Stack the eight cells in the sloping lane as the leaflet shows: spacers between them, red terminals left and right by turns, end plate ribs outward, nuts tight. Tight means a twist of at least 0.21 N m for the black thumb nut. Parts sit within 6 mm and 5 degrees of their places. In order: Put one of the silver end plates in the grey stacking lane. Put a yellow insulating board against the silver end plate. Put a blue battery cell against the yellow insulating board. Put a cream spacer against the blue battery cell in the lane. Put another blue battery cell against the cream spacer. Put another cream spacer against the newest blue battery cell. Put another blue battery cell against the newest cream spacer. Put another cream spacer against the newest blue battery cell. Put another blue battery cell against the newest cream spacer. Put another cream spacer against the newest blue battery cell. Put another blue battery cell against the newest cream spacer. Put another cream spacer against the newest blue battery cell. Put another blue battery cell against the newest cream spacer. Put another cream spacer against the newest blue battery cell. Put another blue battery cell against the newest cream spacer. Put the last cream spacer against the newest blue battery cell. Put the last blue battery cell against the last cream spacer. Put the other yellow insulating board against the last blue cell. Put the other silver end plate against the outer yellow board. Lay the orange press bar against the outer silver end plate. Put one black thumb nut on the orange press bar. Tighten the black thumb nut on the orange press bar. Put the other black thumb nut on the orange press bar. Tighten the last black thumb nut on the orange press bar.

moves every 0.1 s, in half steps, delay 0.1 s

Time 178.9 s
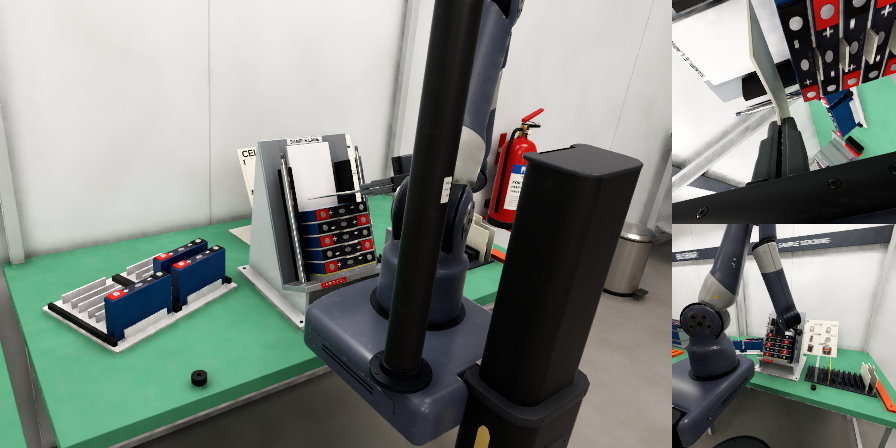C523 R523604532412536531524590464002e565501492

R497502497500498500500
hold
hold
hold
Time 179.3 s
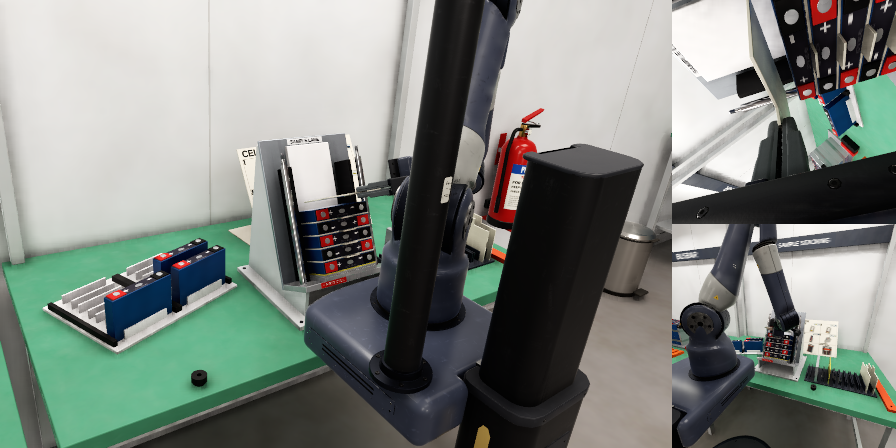C523 R523604531412536530525590464002e565502493

hold
R499500502
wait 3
R499506504
R497512512
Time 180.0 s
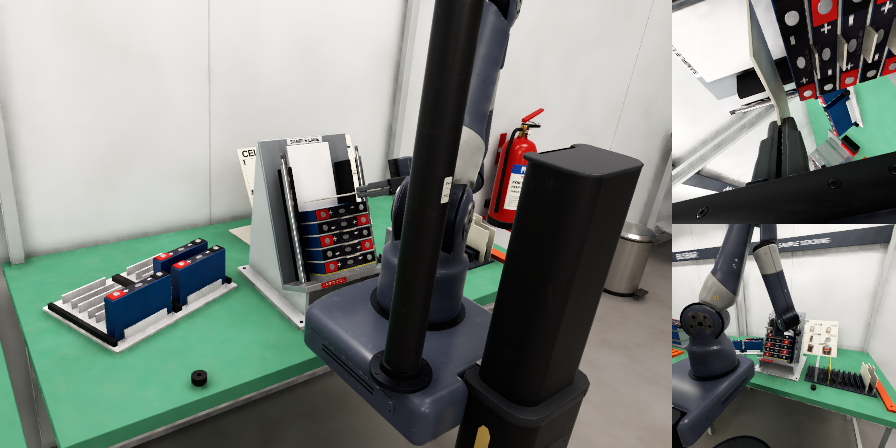C523 R522604531412536530525590464002e565502493

R493520517
R488524520
R487522523
R487520523
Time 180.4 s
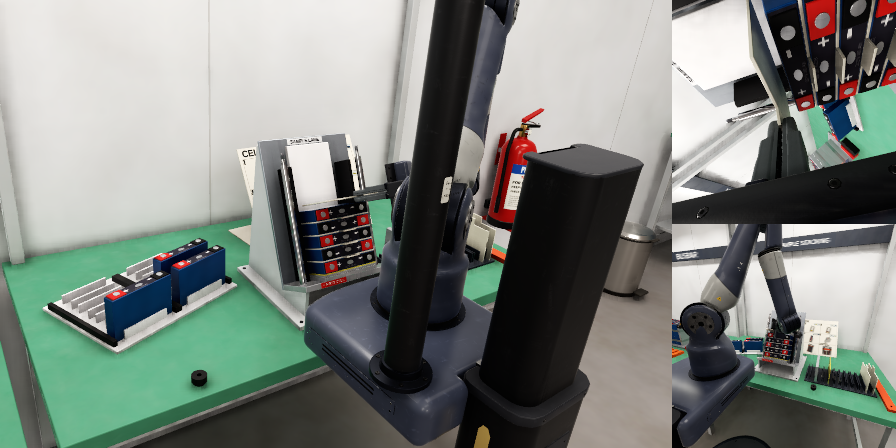C523 R521608535412536530524590464002e566505499

R486516521
R486514519
R486514519
R489514518
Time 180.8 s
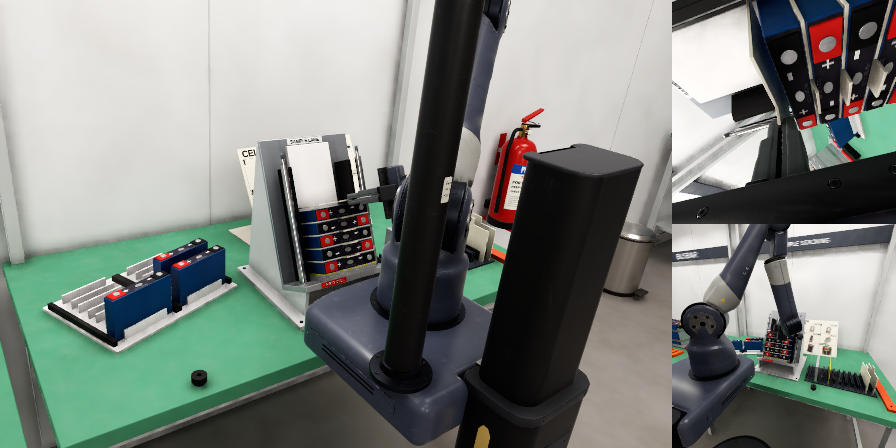C523 R518612540412536530525590464002e564508505

R490510512
R494506507
R497502503502502499500
hold
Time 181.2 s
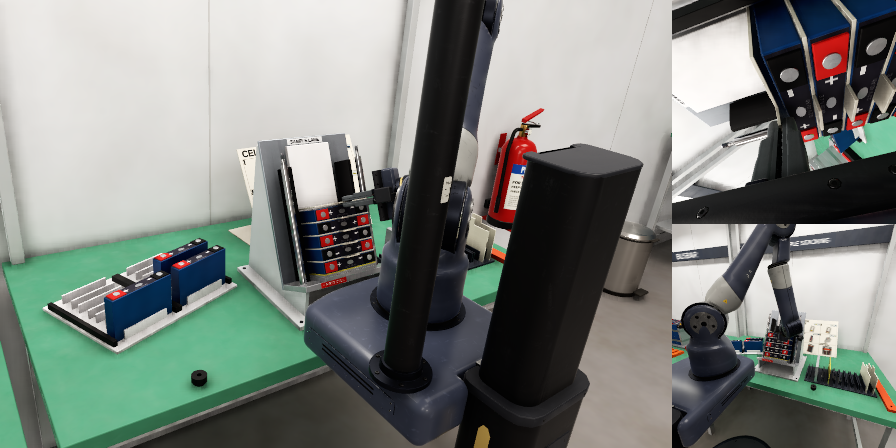C523 R516615542412536530525590464002e563511509

R501498498500500500500
hold
hold
R500500500500500500514
R500500500500500500508
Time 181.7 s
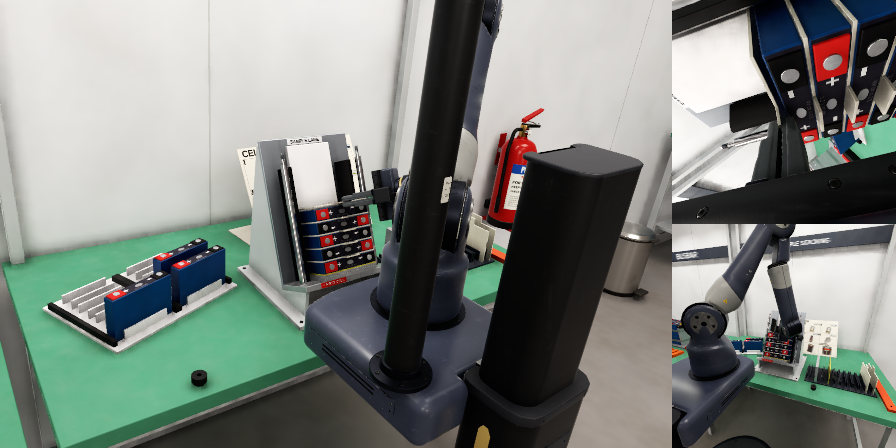C523 R516615542412536531525590464002e563511508

hold
hold
R501498498
R507494491
R513490483
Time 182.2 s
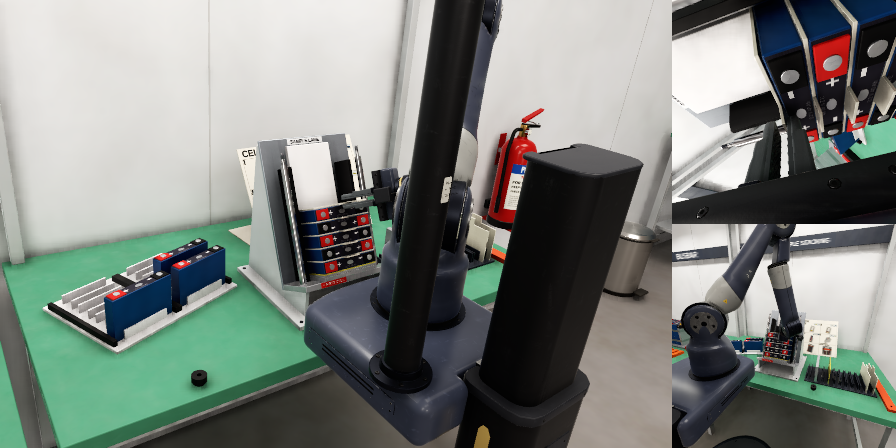C523 R516615543412536531525590464010e563511508

R518486474
R521484469
R517486476
R511490484
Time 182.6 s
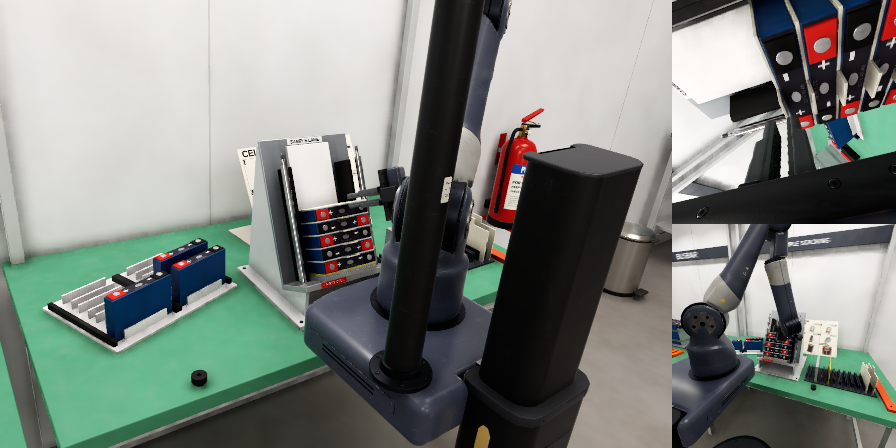C523 R519612538412536531525590464010e565508504

hold
hold
hold
R499498498502494499500
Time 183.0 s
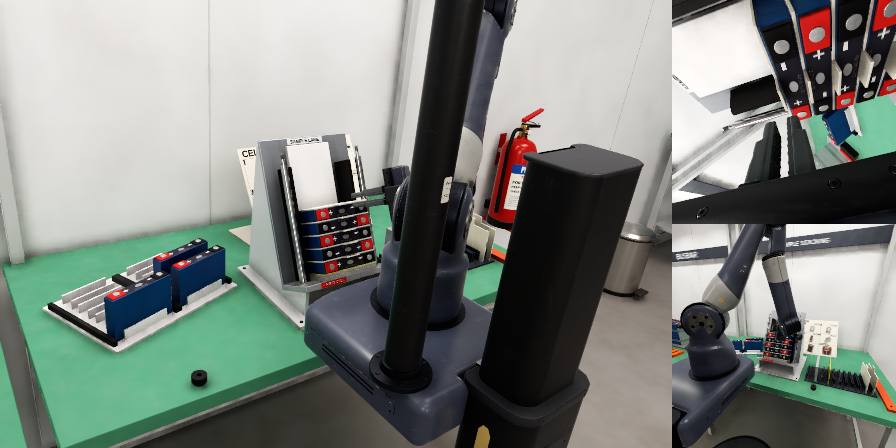C523 R521611536412536531525590464010e566507502

R498498493507490496500
R497498487510482493500
R495496482513474491500
R491494479517470490500
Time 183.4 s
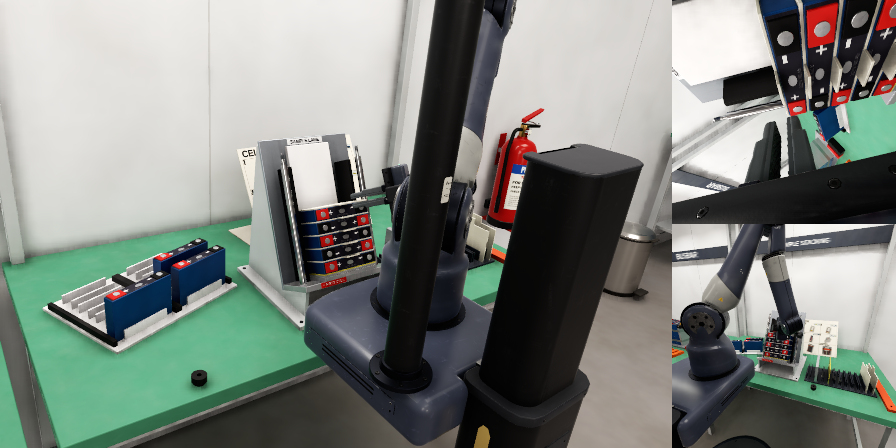C523 R520610534411538524531591473010e566506501

R488494476517470490500
R484496475517470490500
R478496473518468488505
R473496472518468488500
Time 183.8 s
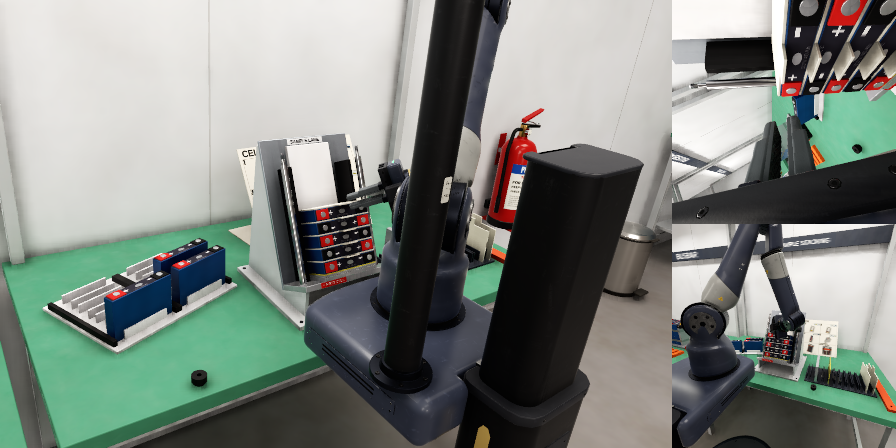C523 R517610529410543509542590493010e563504499

R471498471517468490500
R470500473517470492500
R468498472519470491504
R464498471519468491500
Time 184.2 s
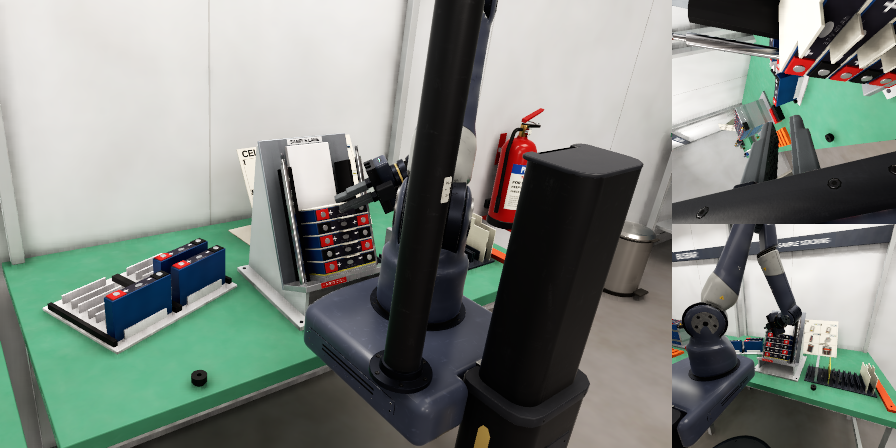C523 R511609523413549494548586515018e557502497

R462500473517468490504
R461502475517468490500
R461504475517470492503
R459506474519470493500
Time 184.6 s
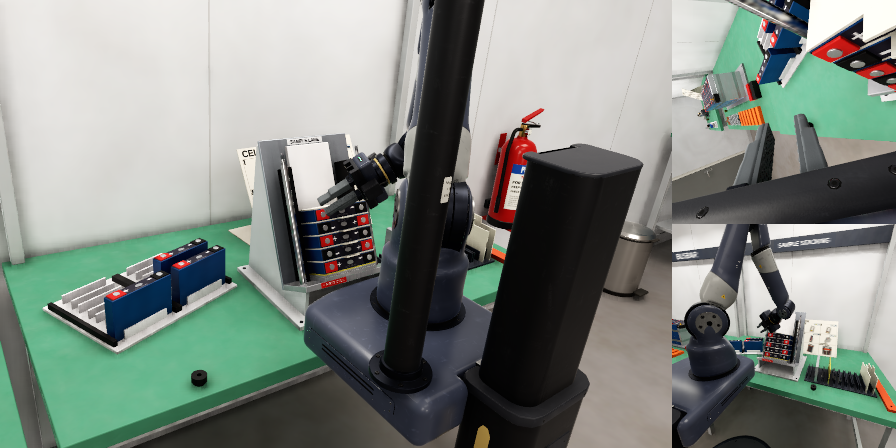C523 R503609517420557481547579538026e549500493

R457506474519468493504
R457506476517468492500
R454508477517468492504
R456510479519470493500
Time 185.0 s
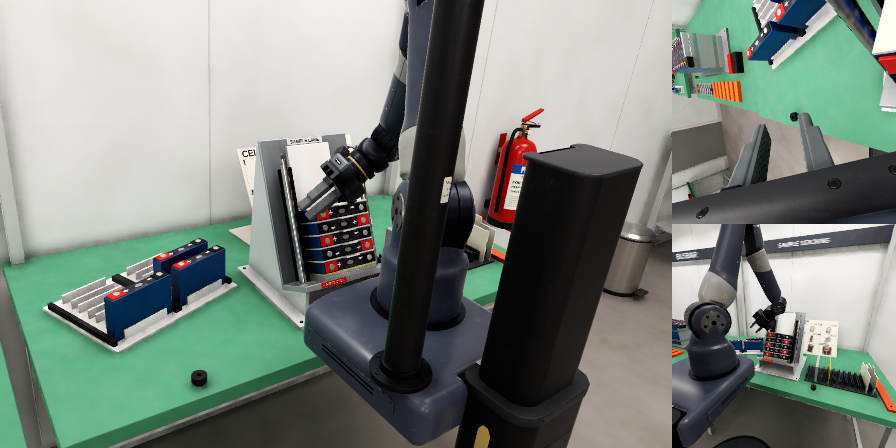C523 R493611512429565471540570559033e542499490

R456510479519470493504
R453512481517470492500
R451514480517468492504
R451514480518468495500
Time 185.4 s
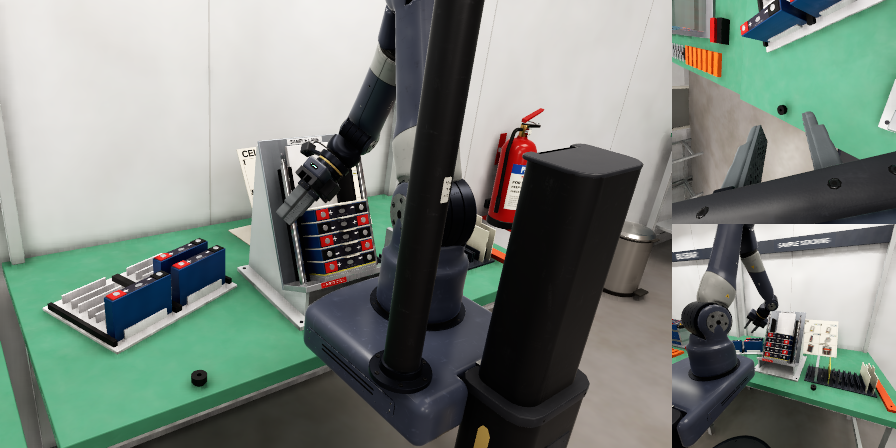C523 R483614507441573465528559576041e535498488

R453514483518468495500
R450516486516468494500
R450518486516468494500
R449520488518468495500
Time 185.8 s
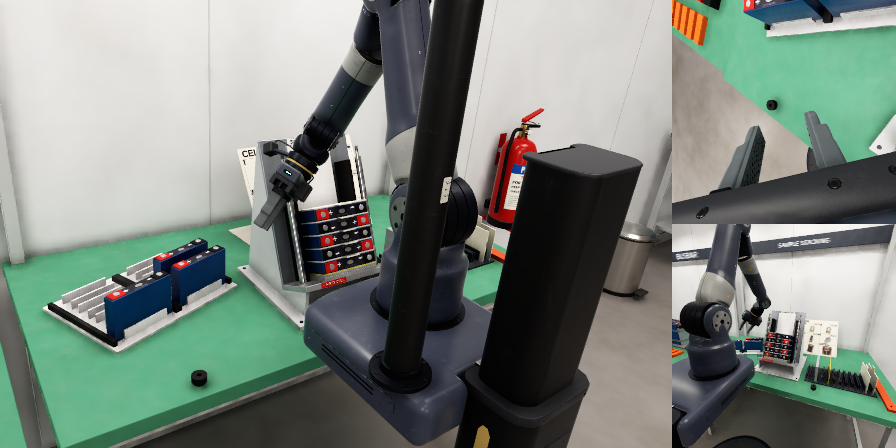C523 R472618504453580462510548587042e526500487

R447520487518468495505
R449522490516468494500
R449522490516468494500
R446524491518468497500
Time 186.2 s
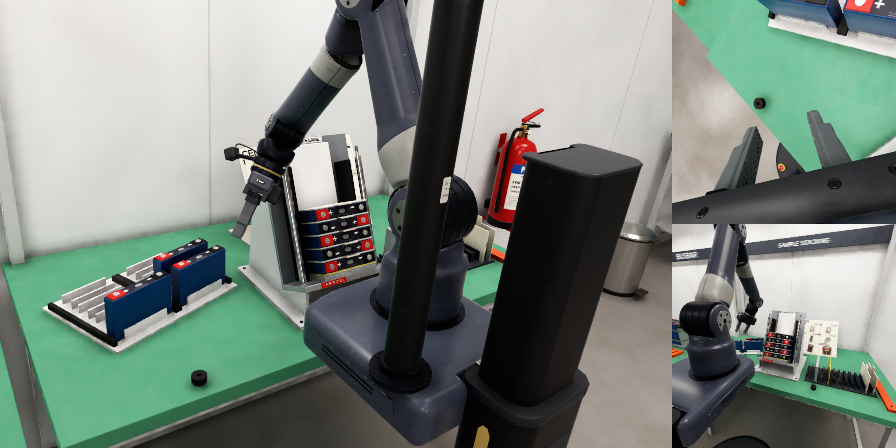C523 R460622501467587463490536593047e516503487

R444524491518468497500
R444526493518468495500
R442526492518468495503
R444526493518468497500
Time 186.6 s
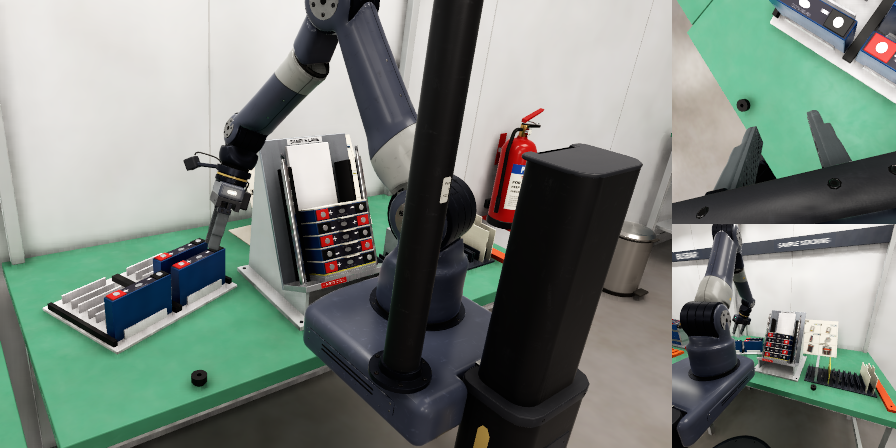C523 R448628499479592468468524592047e505508486

R446526493518468497500
R447524496518468497500
R447524496518470497503
R447524496518470497496
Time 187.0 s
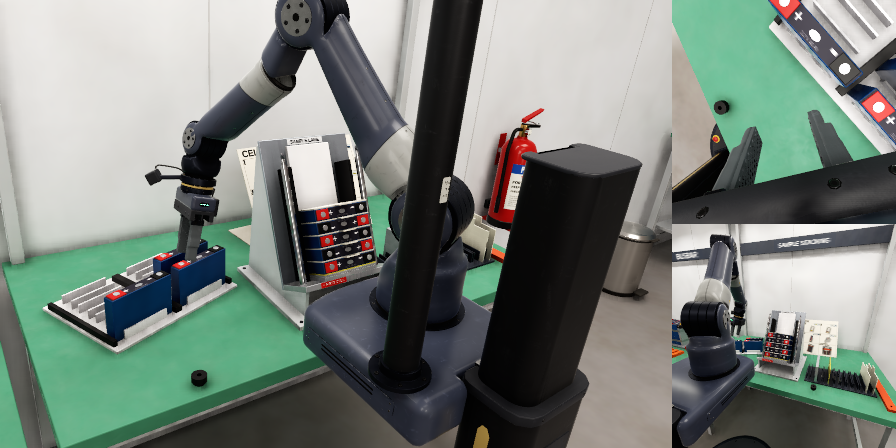C523 R435634498489597477447514584050e494515484

R447526496519468497500
R447526498519468497500
R445526497518470497500
R445526497518470497500
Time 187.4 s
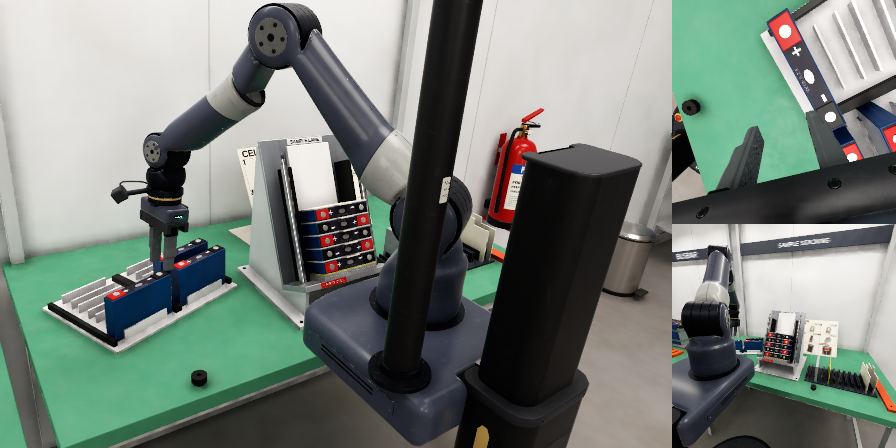C523 R423640497496599488429505570044e484522481

R448524500518472497500
R463516500513478497500
R475510499509486498500
R489504501
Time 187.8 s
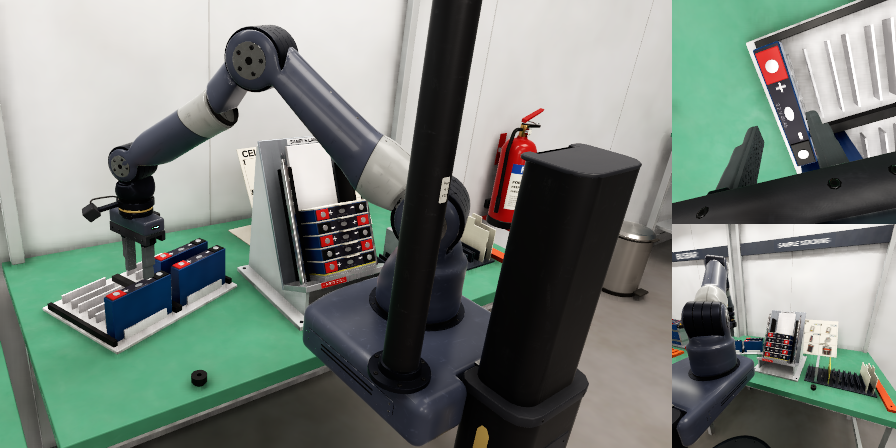C523 R413645497500600499417501556044e475531478

R500500500502498501500
hold
R502498499
hold
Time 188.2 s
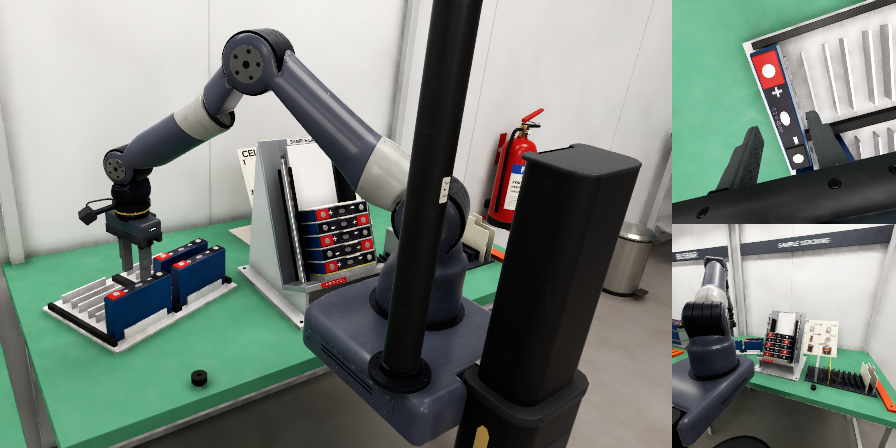C523 R412645497500600500416500554044e474532477

hold
hold
R504496501
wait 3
R504510501
R504520501
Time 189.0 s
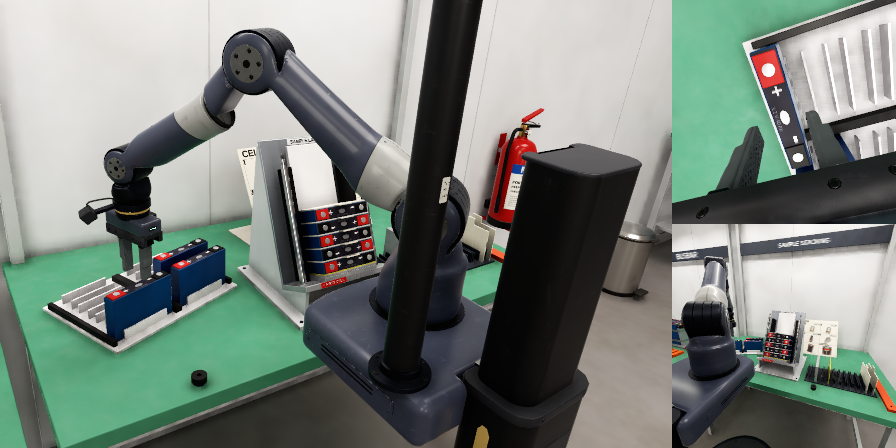C523 R412645497500600500416500555044e474532477

R504532501
R504540501
R504540501
R501534502
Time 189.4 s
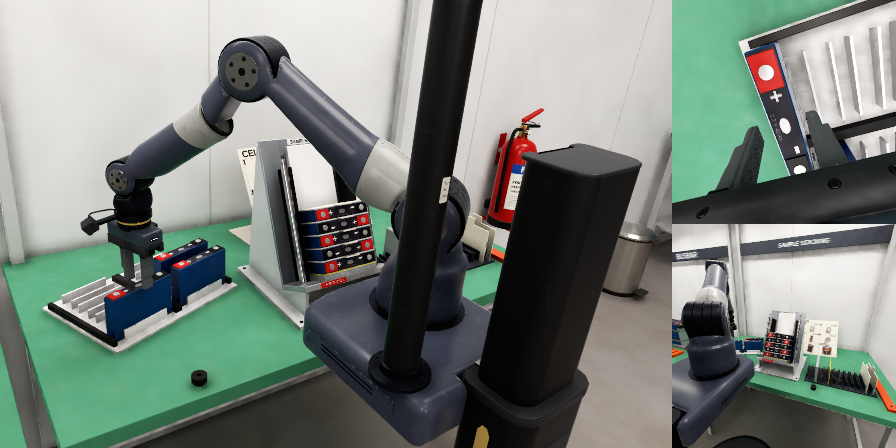C523 R413652498500600500416500555044e472536478

R502524501
R502518499
hold
hold
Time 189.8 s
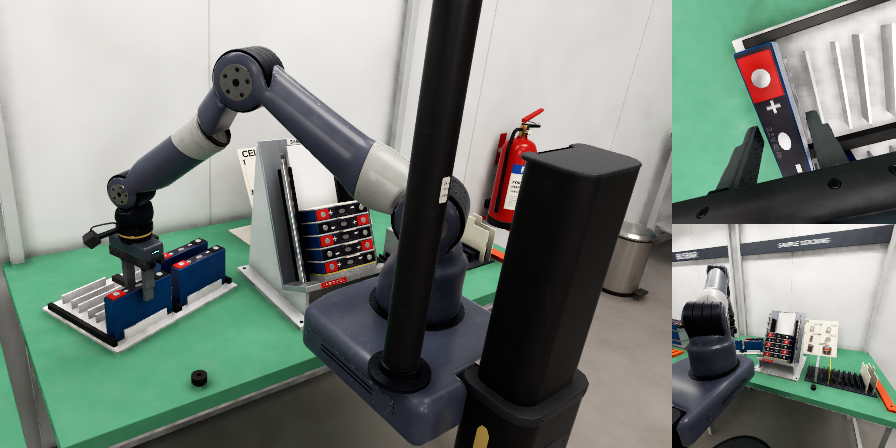C523 R413658498500600500416500555044e470540479

R502498501500500500460
R504498501500500500460
R504498501500500500460
hold
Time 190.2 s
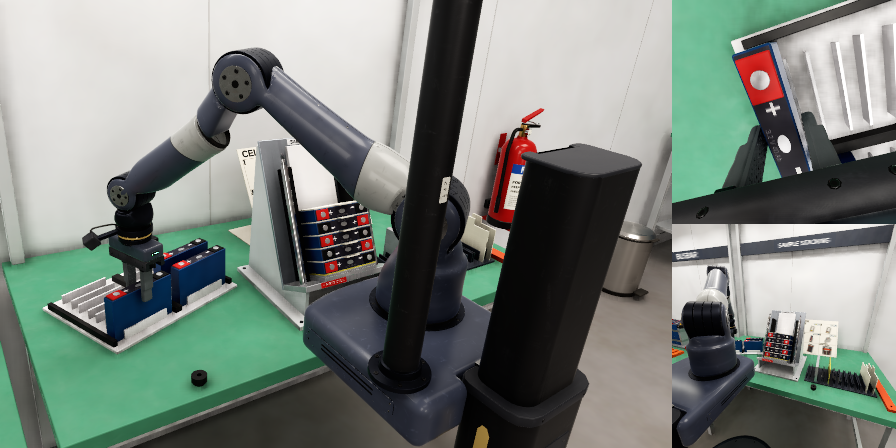C523 R413658498500600500416500555032e470540479

R502498499
hold
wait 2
R502488499
R502476501
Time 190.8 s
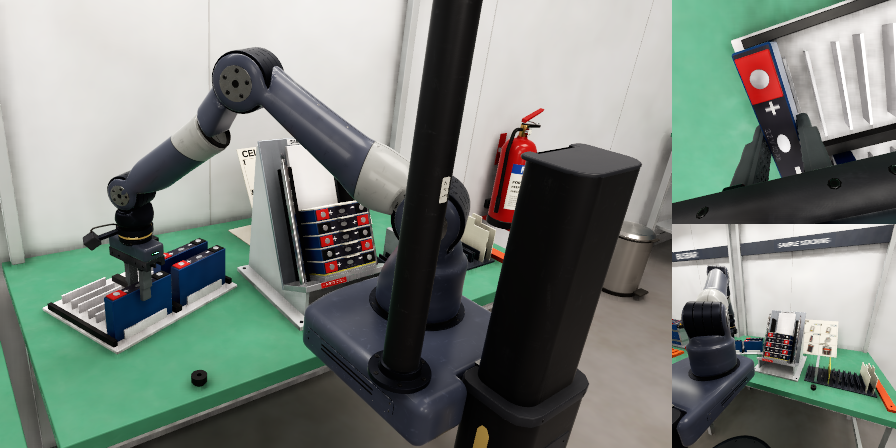C523 R413658498500600500416500555027e470540479

R504454501
R504438501
R504428501499500502500
R504432501497502503500
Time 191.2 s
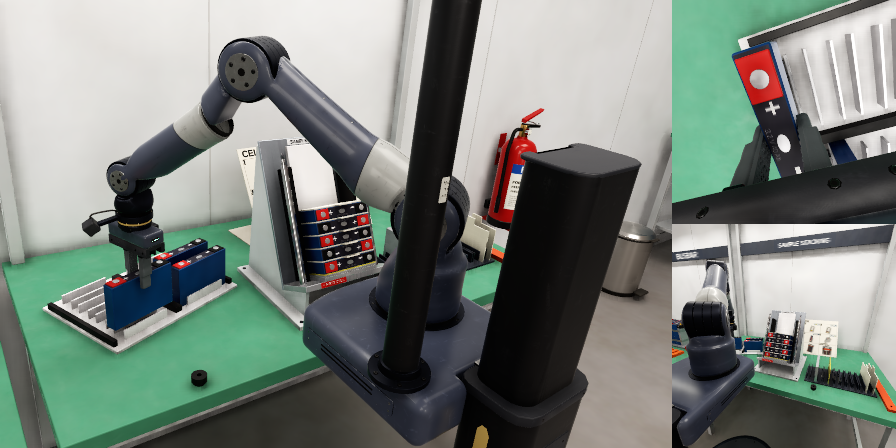C523 R413650498500600500416500554027e473536478

R506440500495510505500
R507450498492518506500
R512456495489524509500
R516460494487530511500
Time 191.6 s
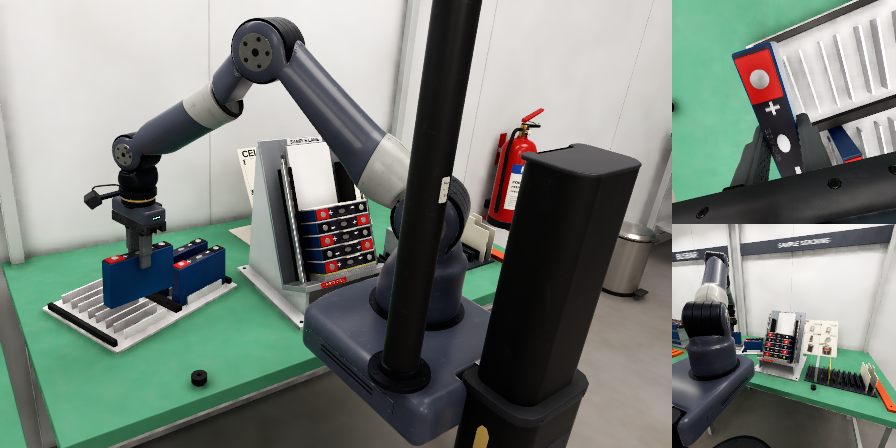C523 R414639498496600495422500562027e478528478

R519464497486530513500
R521464500486530513500
R525464499484532512500
R530464498485532510500
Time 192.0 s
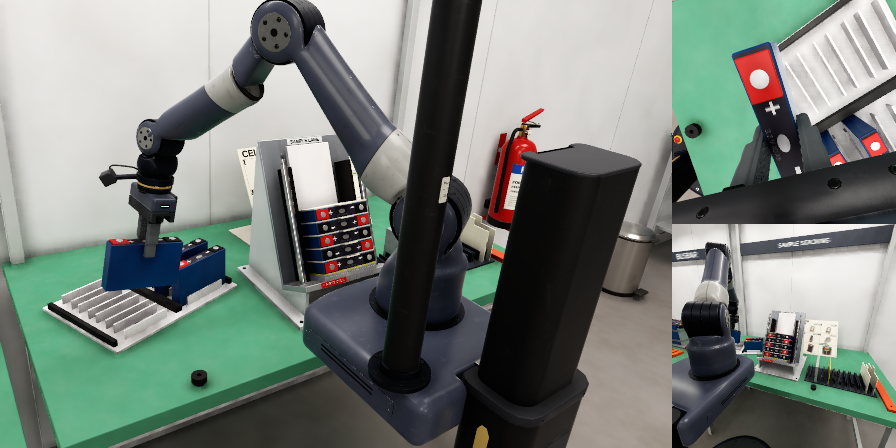C523 R418632497485598487438501579027e485520480

R532464498487532511500
R535462499487532511500
R539462501487532511500
R541462503487532511500
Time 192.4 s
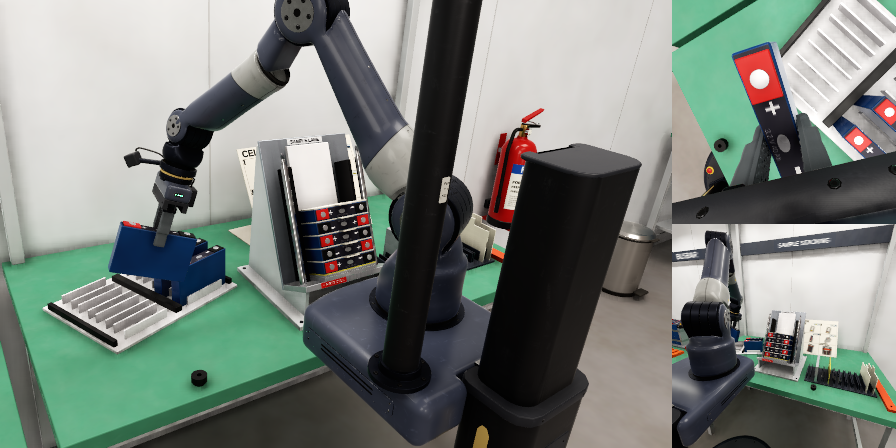C523 R424625497473595482459506591027e494513480

R541464501485530510500
R543464502485532510500
R545464502487532511500
R548464501487532511500
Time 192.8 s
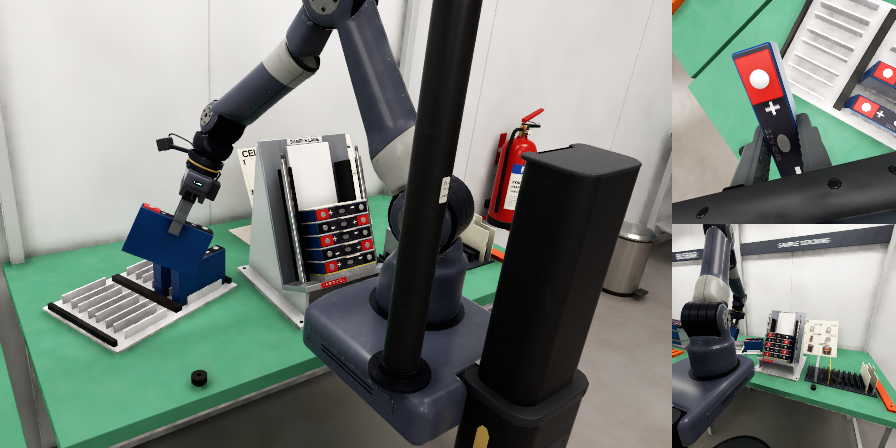C523 R433619497461590480481514597027e504506479

R549464501487532511500
R549464501487532511500
R546466505487532511500
R548466507487532511500
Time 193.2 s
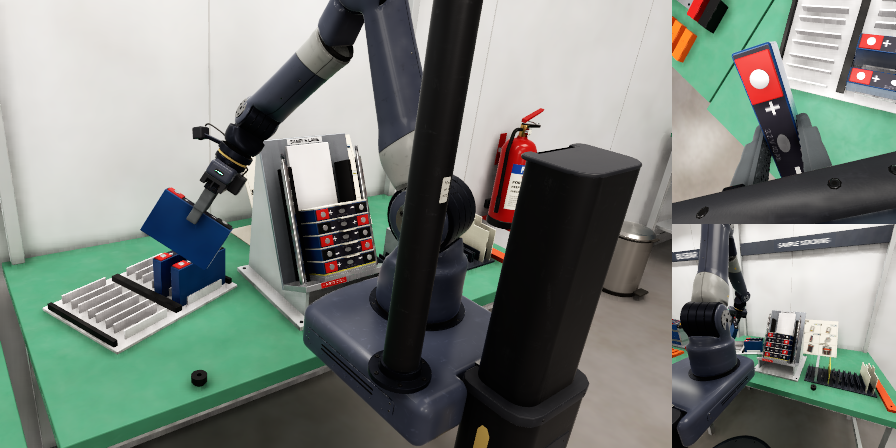C523 R442612498450585482504523597027e516499476

R549466510487532511500
R550468508487532511500
R550468508487532511500
R550470508487532511500
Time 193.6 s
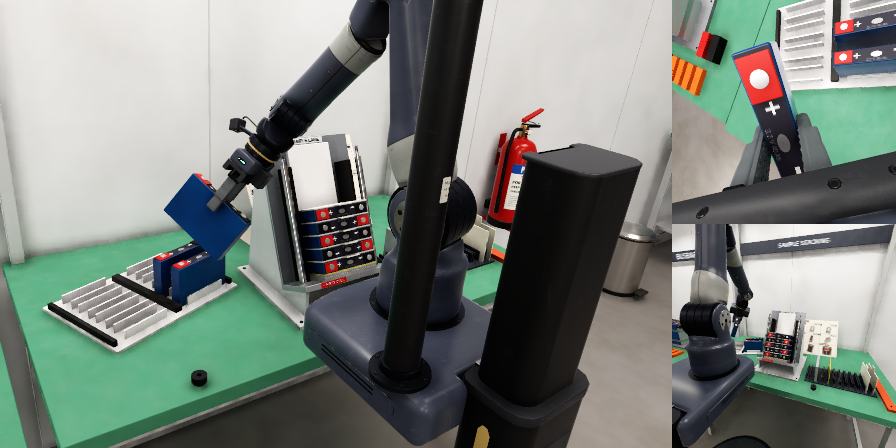C523 R453606500440579488526533591027e527495472

R551470510488534513500
R551472512488534513500
R548474513489532511500
R548474513489532511500
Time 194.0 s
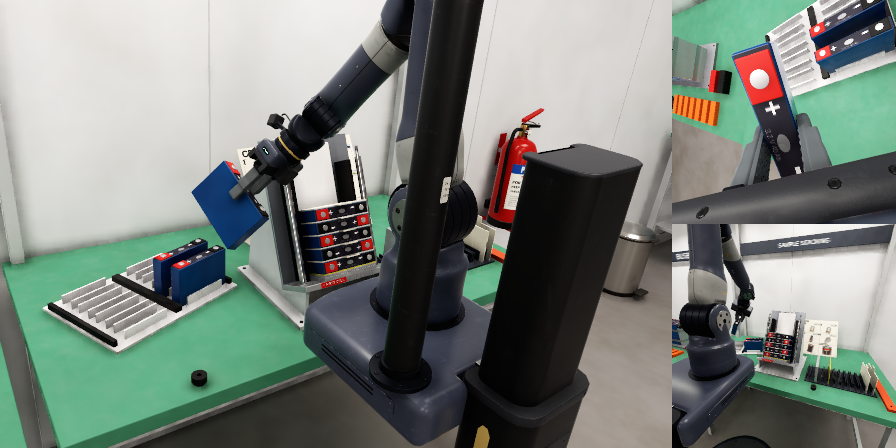C523 R463601502432573497544544578027e537492465

R548476513488532513500
R548478513488532513500
R548480515490532512500
R548482515490534514500
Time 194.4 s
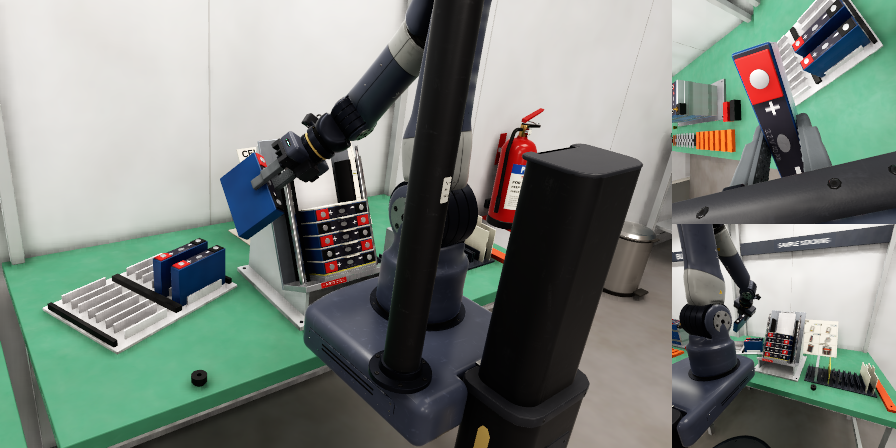C523 R473597505427568509557554561027e545491457

R548484515490534514500
R547486517490532514500
R545488519490532514500
R540488521490532514500
